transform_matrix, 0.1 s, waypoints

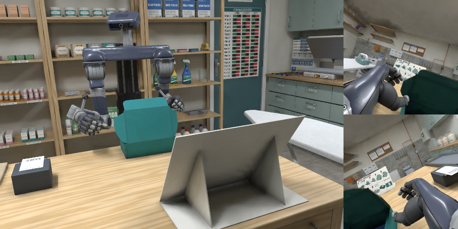R 539 -215 999, 52 79 -32, 85 -46 25, 43, tips 15 16 124, 21 75 125, 4 75 125, -13 75 122, -27 79 109. L 469 127 1032, 80 -53 -29, -60 -63 -50, 40, tips 15 -19 124, 21 -75 125, 4 -74 125, -12 -75 121, -28 -77 110. Base. Camera 1783 -248 1347, -93 27 -25, 29 96 -3
right matrix: -0.047 0.854 0.519 0.539 0.403 -0.459 0.792 -0.215 0.914 0.246 -0.322 0.999; gripper: 0.043; thumb: 0.015 0.016 0.124; index: 0.021 0.075 0.125; middle: 0.004 0.075 0.125; ring: -0.013 0.075 0.122; little: -0.027 0.079 0.109
left matrix: -0.086 -0.597 0.798 0.469 -0.571 -0.626 -0.530 0.127 0.816 -0.502 -0.287 1.032; gripper: 0.040; thumb: 0.015 -0.019 0.124; index: 0.021 -0.075 0.125; middle: 0.004 -0.074 0.125; ring: -0.012 -0.075 0.121; little: -0.028 -0.077 0.110
base: 0.000 0.000 0.000

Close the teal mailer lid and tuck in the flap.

right matrix: -0.028 0.783 0.621 0.539 0.348 -0.575 0.741 -0.197 0.937 0.237 -0.257 1.004; gripper: 0.039; thumb: 0.015 0.018 0.124; index: 0.021 0.074 0.125; middle: 0.004 0.074 0.125; little: -0.027 0.077 0.109
left matrix: -0.049 -0.640 0.767 0.485 -0.461 -0.667 -0.586 0.151 0.886 -0.382 -0.262 1.021; gripper: 0.041; thumb: 0.015 -0.020 0.124; little: -0.029 -0.077 0.109
